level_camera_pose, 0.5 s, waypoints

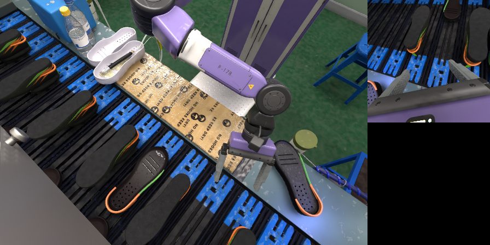R 178 570 81, -14 77 -62, -97 0 22, 106. Camera 684, 4 91 42, 100 -4 0
R544643270486577438403500522106

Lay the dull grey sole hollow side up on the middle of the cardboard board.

R594643273506577436400500491106
